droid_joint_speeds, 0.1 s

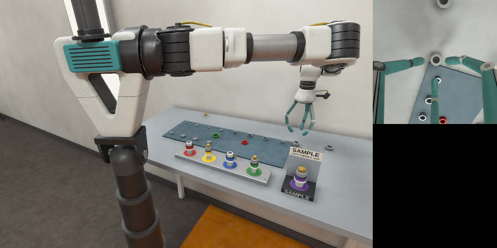R joints 85 85 -106 68 -81 70 16, 416 -659 81, 0 1 -100, -81 58 1, 46, tips 0 -30 199, 26 15 199, -26 15 199. Torso joints 493. Base. Camera -524 -318 561, 89 18 -42, 16 -98 -8

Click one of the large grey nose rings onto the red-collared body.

[-0.43, -0.07, -0.11, -0.54, 1.14, -0.23, -0.89, 0.73, 0.000, 0.000, 0.000, 0.000, 0.000, 0.000, 0.000, 0.000, 0.000, 0.000, 0.000, 0.000, 0.00]
